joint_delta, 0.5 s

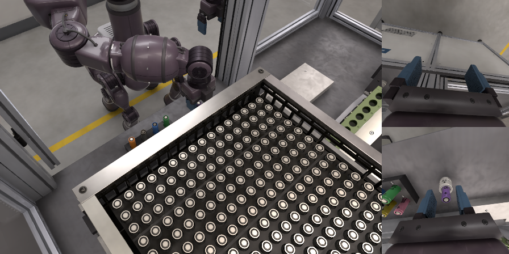R joints 86 46 -62 78 -103 88 -132, 753 -156 68, -1 2 -100, 0 100 2, 44. L joints 71 52 -50 128 74 -103 83, 516 120 110, 0 0 -100, 0 100 0, 94. Torso joints 158. Camera 1160 -542 744, -43 37 -82, 64 77 2

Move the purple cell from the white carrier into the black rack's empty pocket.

R495496496495496492498460 L499500499499499501499500
